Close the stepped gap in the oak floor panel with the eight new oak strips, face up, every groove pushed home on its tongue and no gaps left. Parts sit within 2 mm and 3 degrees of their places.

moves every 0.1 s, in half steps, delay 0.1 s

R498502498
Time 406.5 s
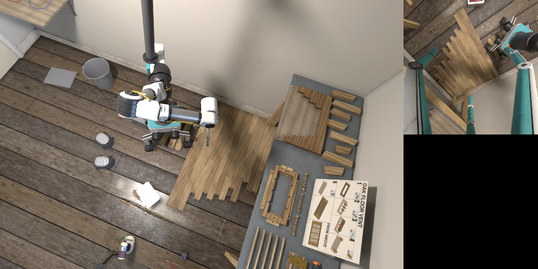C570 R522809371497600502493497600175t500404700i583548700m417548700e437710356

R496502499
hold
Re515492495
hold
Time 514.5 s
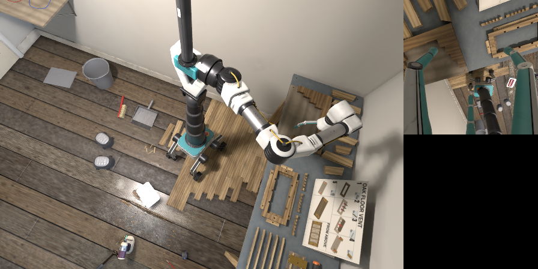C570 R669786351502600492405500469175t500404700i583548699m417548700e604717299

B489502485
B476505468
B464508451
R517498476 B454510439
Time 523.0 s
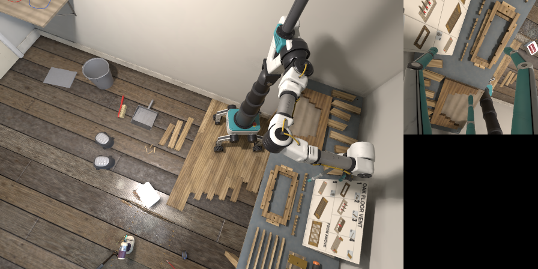C570 R676787304494600492415499552175t500404700i583548699m417548700e591715323

hold
hold
R499498506
hold
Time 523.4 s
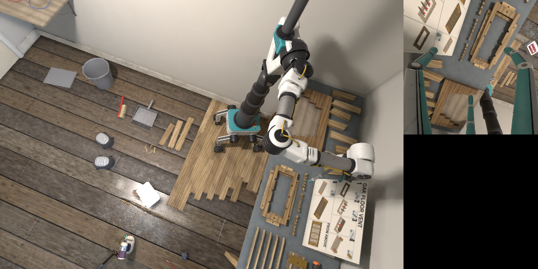C570 R676787303495600493414499552175t500404700i583548699m417548700e590715323

hold
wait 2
R499502504
R503502503500498500500
R513502503498496500500
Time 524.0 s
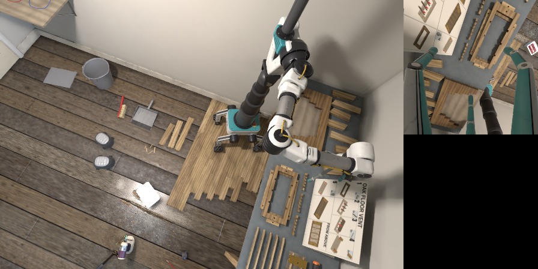C570 R676787304495600492414499552175t500404700i583548699m417548700e590715323

R531502501498492500500
R552504503496486501500
R571508505495482503500
R588512511493476504500
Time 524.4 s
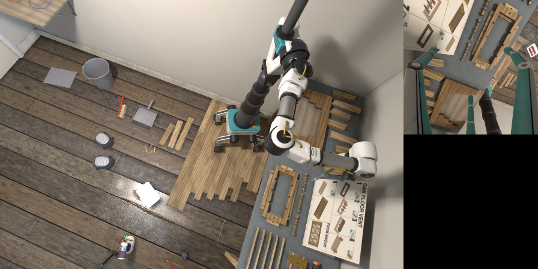C570 R680787304495599491412500548175t500404700i583548699m417548700e594714321

R605518520493472504500
R619524531494468501500e617504474
R630532543496466501500e626510479
R638540558496464501500
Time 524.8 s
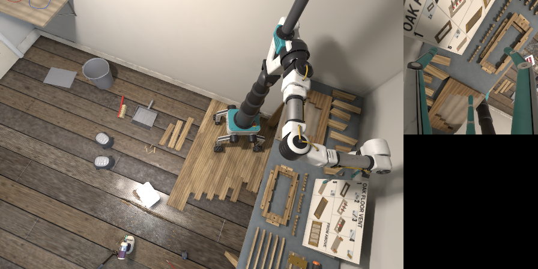C570 R696789306494599487406499534175t500404700i583548699m417548700e611715316

R641550574498462500500
R638560587500460502500
R630566600504462501500
R620572611506464501500e626556522
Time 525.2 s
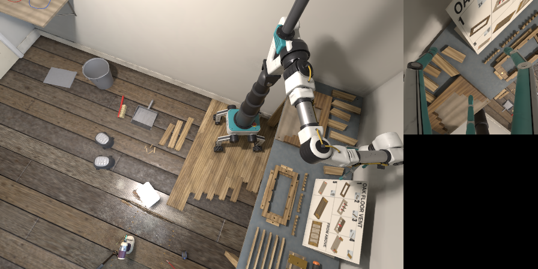C570 R721797316496599485401498512175t500404700i583548699m417548700e635720315

R608574618508466498500e614560526
R594576621508468500500e601566531
R579574620510470500500e592558535
R566568613510474500500e578556536
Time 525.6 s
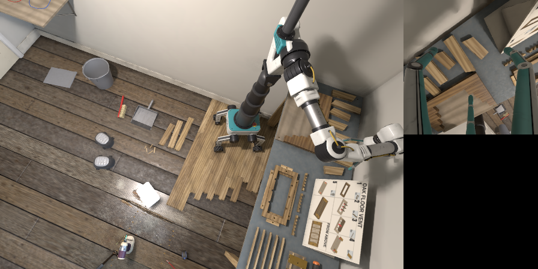C570 R741809336497599489400496491175t500404700i583548699m417548700e657731319

R551562603510480500500e565548535
R540550588508484498500e550540530
R528540570506488499500e538528524
R517528548504490499500e522518516
